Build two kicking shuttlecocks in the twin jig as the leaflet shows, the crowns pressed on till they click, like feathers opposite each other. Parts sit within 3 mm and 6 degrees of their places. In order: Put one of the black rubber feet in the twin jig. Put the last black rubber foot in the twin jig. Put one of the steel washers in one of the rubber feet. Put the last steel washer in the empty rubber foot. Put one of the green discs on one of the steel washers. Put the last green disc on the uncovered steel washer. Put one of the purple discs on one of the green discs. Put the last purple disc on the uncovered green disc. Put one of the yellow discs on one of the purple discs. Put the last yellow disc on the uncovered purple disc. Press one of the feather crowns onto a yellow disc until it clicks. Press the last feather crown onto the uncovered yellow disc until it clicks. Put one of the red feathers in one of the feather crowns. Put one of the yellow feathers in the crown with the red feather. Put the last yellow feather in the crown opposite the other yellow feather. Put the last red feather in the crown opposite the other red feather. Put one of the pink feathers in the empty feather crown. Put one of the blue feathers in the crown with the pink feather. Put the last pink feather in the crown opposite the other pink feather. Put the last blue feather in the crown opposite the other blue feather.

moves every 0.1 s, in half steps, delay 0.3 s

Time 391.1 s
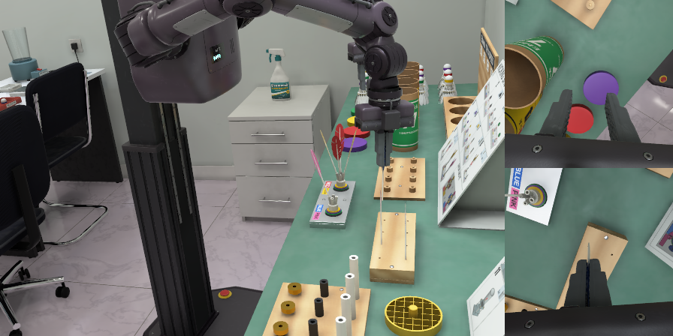C523 R556617520495600493597507522001e495517500 L573606628500600500402500479036e539522692

R452494539496440508500
R455490540497440510500
R456488539499440508500
R458492535499444508500e501474526
R464500528497452507500
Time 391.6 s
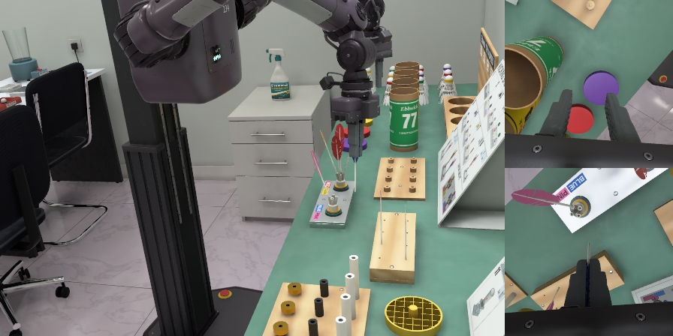C523 R544615531493599485568516572001e494509505 L573606628500600500402500479036e539522692

R476516515498472504500
R486530500
R494526495
R495512496
hold
